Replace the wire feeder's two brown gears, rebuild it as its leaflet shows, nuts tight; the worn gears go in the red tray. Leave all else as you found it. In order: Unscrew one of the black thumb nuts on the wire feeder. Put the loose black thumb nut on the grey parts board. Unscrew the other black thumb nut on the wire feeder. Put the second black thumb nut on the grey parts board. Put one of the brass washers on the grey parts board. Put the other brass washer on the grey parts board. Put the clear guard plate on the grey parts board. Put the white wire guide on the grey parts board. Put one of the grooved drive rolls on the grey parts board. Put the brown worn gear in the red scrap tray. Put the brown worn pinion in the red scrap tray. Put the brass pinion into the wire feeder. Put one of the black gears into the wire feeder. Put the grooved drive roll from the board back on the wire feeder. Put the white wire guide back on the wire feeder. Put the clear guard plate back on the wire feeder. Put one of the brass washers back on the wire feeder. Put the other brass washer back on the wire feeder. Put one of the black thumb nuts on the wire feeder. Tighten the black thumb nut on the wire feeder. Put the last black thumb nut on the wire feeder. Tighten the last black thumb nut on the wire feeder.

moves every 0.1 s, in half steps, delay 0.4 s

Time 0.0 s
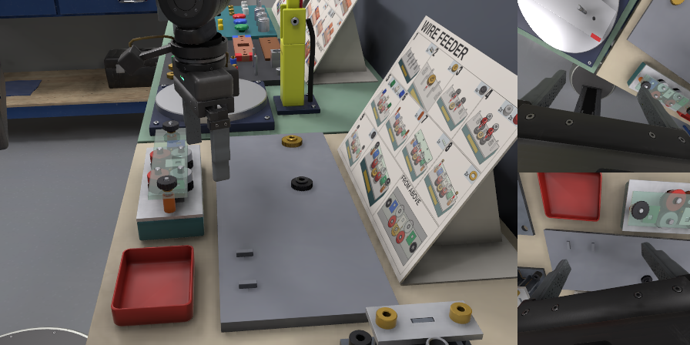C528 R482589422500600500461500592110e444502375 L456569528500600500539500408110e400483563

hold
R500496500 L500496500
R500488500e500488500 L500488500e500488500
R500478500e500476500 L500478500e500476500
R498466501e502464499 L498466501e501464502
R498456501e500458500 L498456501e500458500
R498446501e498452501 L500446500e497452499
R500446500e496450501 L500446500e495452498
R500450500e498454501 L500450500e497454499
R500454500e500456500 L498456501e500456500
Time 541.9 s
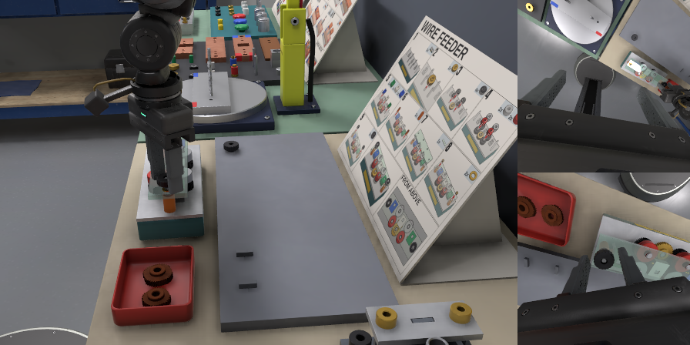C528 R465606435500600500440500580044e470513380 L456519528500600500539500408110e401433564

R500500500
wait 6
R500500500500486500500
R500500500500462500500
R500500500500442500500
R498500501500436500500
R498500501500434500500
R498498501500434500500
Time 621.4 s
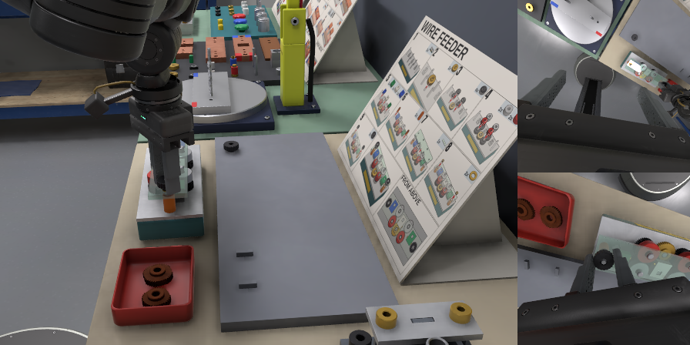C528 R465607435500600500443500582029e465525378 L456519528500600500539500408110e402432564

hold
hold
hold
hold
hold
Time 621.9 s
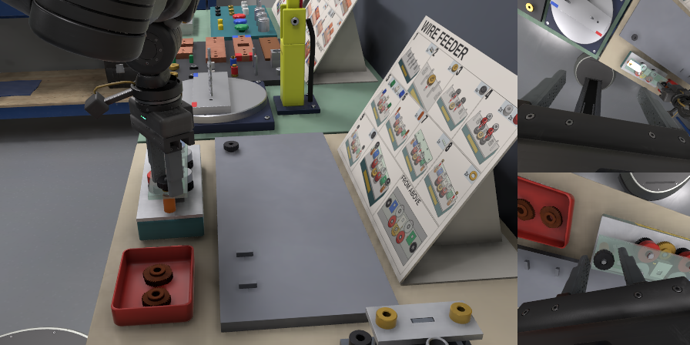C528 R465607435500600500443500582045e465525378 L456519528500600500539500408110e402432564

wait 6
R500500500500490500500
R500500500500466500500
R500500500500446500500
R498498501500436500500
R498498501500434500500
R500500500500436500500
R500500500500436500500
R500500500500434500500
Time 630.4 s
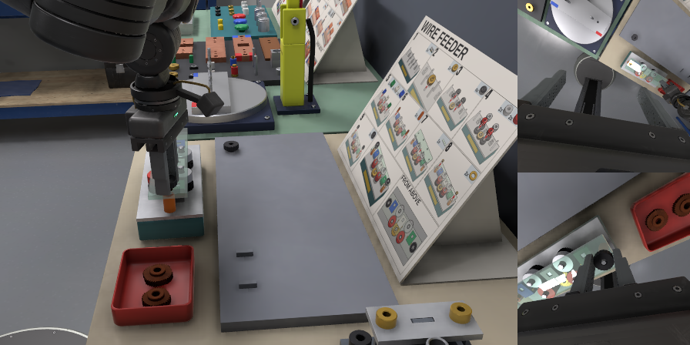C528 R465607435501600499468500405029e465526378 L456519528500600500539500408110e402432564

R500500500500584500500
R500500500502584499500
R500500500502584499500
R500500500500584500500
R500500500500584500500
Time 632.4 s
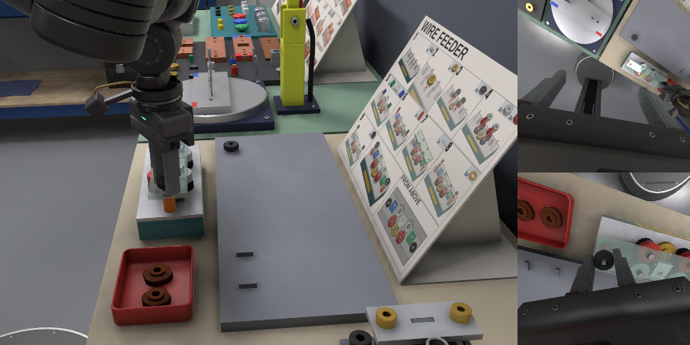C528 R465607435500600499443500582043e465526378 L456519528500600500539500408110e402432564

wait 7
R498500501500490500500
R500500500500466500500
R500500500500446500500
R500498500500438500500
R498498501500434500500
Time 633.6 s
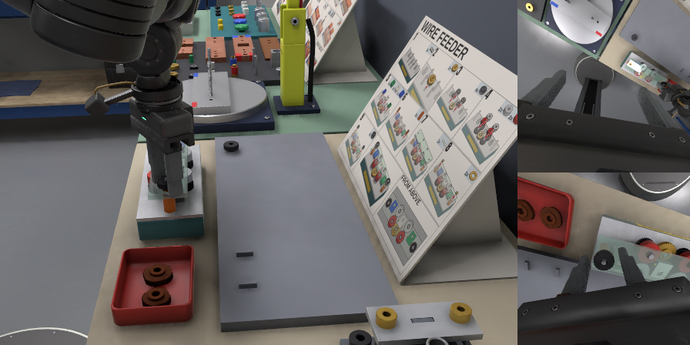C528 R464607435500600499441500581045e465526378 L456519528500600500539500408110e402432564

R500500500500434500500
R501500502500434500500
R501500502500436500500
R500500500500436500500
R500500500499436498500
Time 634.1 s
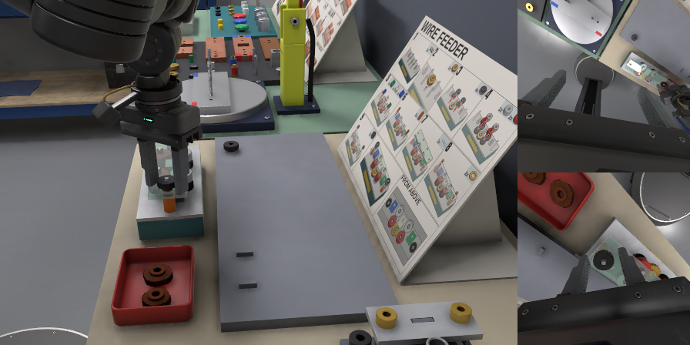C528 R464607435500600499408500539045e465526378 L456519528500600500539500408110e402432564

R500500500499434498500
R498500501500434500500
R498500501498434501500
R500498500498436501500
R501498502500434500500
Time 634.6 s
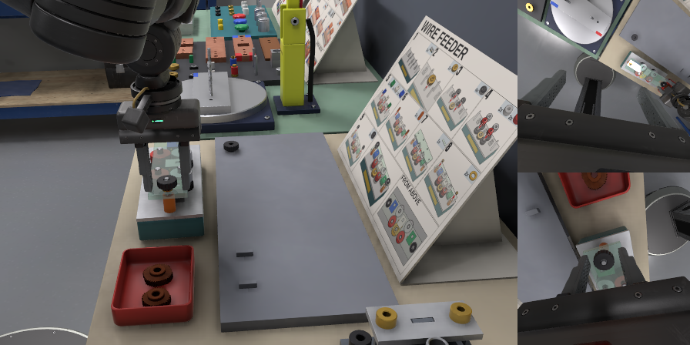C528 R465607435501600499401501483045e465526378 L456519528500600500539500408110e402432564

R500500500500436500500
R500500500500436500500
R500500500500436500500
R500500500500434500500
R500500500500434500500
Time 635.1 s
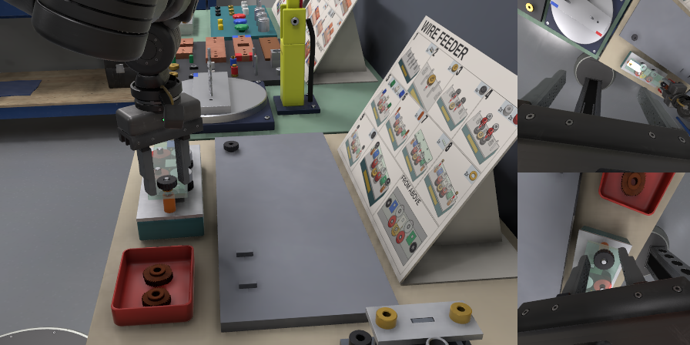C528 R465607436501600499427500431045e466525378 L456519528500600500539500408110e402432564

R500500500500434500500
R500500500500436500500
R500500500500436500500
R500498500500436500500
R500500500500436500500
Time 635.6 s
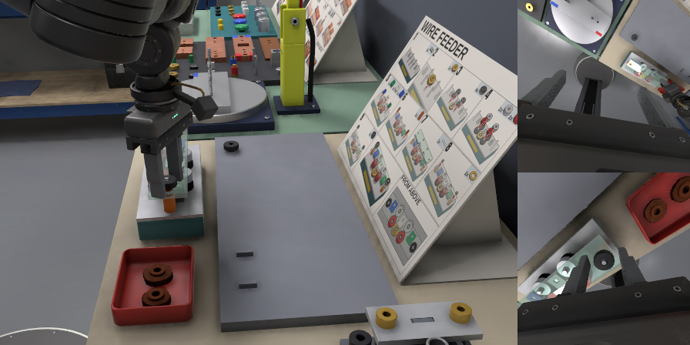C528 R465607436501600500477500403045e465526378 L456519528500600500539500408110e402432564

R500500500500436500500
R498500501500434500500
R497500499500444500500
R499500498500468500500
hold
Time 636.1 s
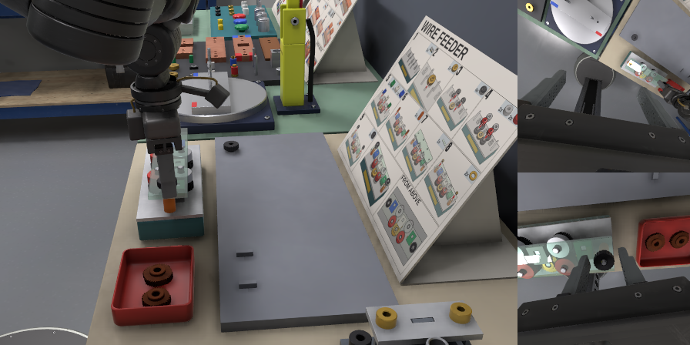C528 R465607436501600500534500406045e465526378 L456519528500600500539500408110e402432564

hold
hold
hold
hold
hold
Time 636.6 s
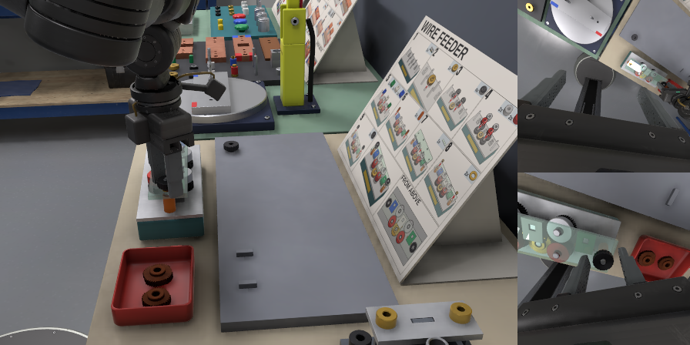C528 R465607435501600501557500418045e464526377 L456519528500600500539500408110e402432564

R498500501500500500497
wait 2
R500498500500500500497
hold
R500500500500500500497
hold
R501500502500500500497
hold
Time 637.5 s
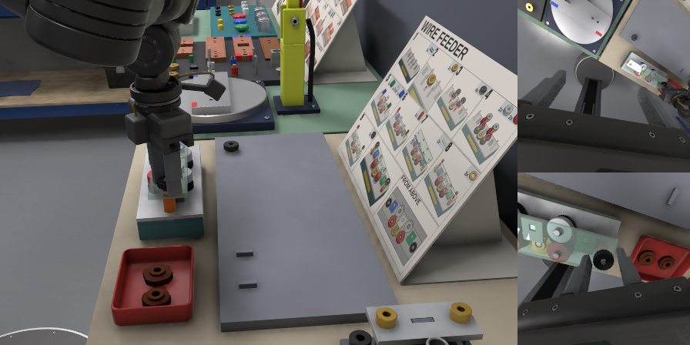C528 R465607435501600501557500418039e464526377 L456519528500600500539500408110e402432564

R500498500500500500497
hold
R498500501500500500497
hold
R500500500500500500497
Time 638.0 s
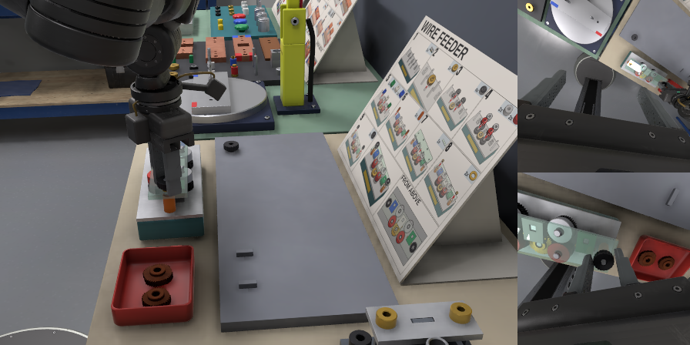C528 R465607436501600501557500418030e465526377 L456519528500600500539500408110e402432564

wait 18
R500500500500512500500
R500500500500544500500
R500500500500570500500
R500500500500582500500
R500500500500584500500
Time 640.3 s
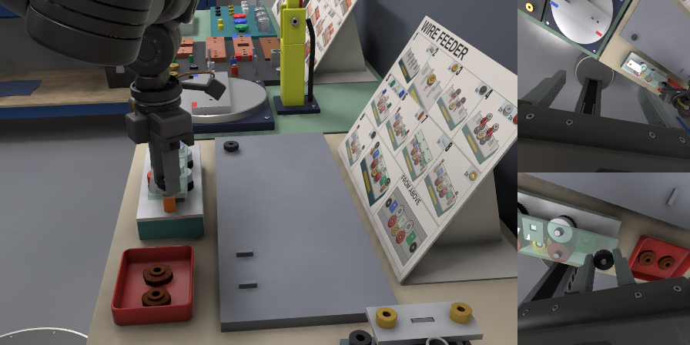C528 R465607436501600501557500418029e464526377 L456519528500600500539500408110e402432564

R500500500500586500500
R500500500500584500500
R500500500500584500500
R500500500500584500500
R500500500500584500500
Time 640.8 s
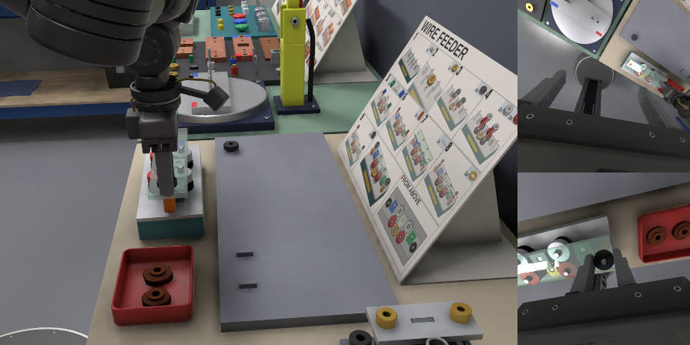C528 R465607436501600500497500400029e465526378 L456519528500600500539500408110e402432564

R500500500500584500500
R500500500500584500500
R500500500500584500500
R500500500500584500500
R500500500500584500500
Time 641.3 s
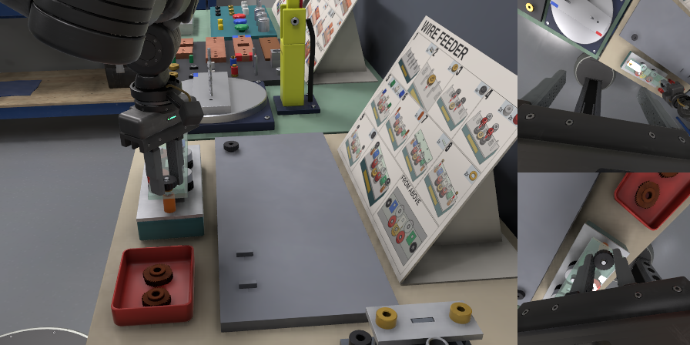C528 R465607435501600500430500429029e465526378 L456519528500600500539500408110e402432564

R500500500500584500500
R500500500500584500500
R500500500500584500500
R500500500500584500500
R500500500500586500500
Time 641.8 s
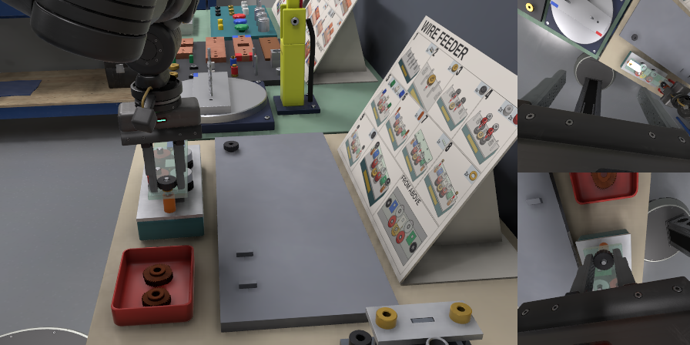C528 R465607435500600499400500496029e465526378 L456519528500600500539500408110e402432564

R500500500500586500500
R500500500500572500500
R500500500500542500500
hold
hold
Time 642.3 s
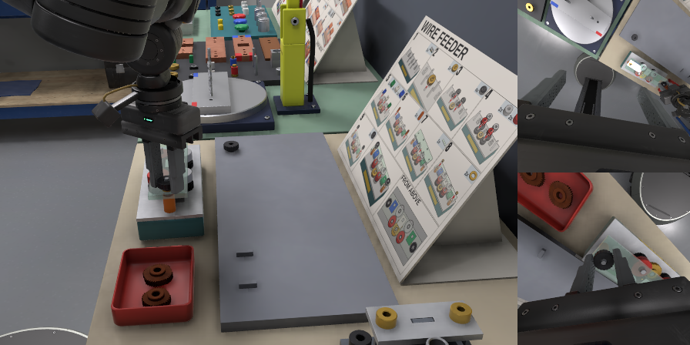C528 R465607435500600499424500565029e465526378 L456519528500600500539500408110e402432564

R500500500500500500515
hold
hold
hold
hold
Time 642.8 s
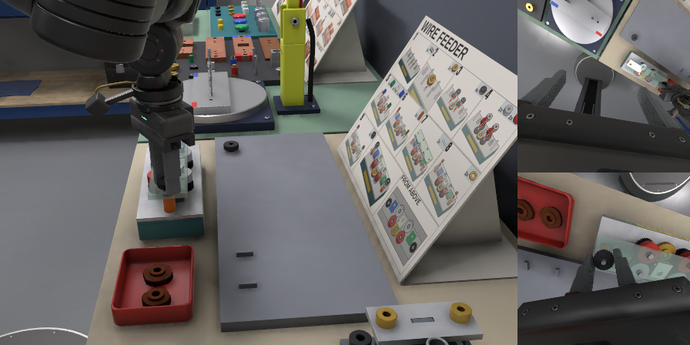C528 R465607435499600499443500582029e465526378 L456519528500600500539500408110e402432564

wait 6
R500500500500490500500
R500500500500466500500
R500500500500446500500
R498498501500436500500
R498498501500434500500
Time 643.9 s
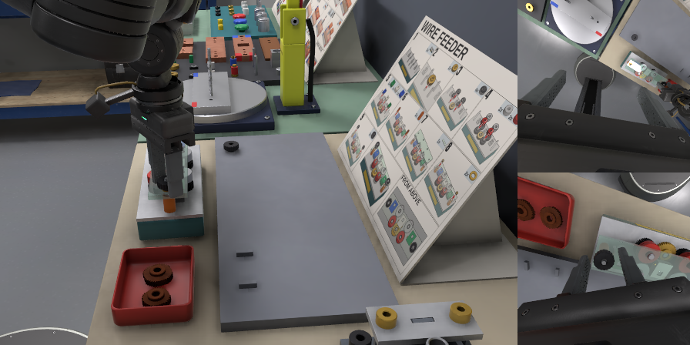C528 R465607435499600499441500581044e465526378 L456519528500600500539500408110e402432564

R500500500500436500500
R500500500500436500500
R500500500500436500500
R500500500500434500500
R500500500499434498500
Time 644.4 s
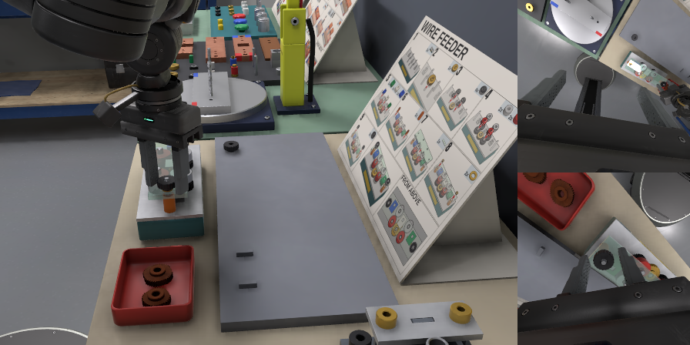C528 R465607435500600499408500539044e466526378 L456519528500600500539500408110e402432564

R498500501499436498500
R499500503498434501500
R500500500498434501500
R500498500500434500500
R500500500500436500500
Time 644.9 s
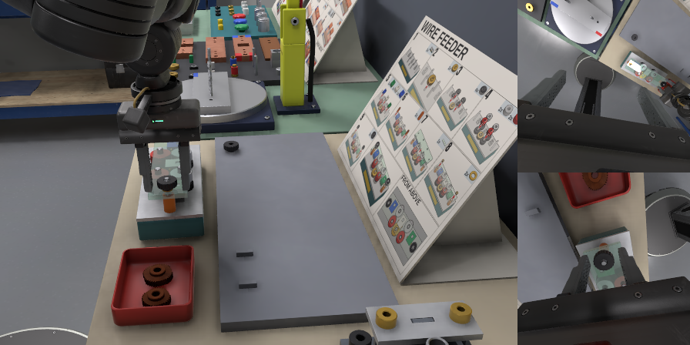C528 R465607435501600499402501482044e466526378 L456519528500600500539500408110e402432564

R500500500500436500500
R500500500500436500500
R500498500500436500500
R500500500500436500500
R500500500500434500500
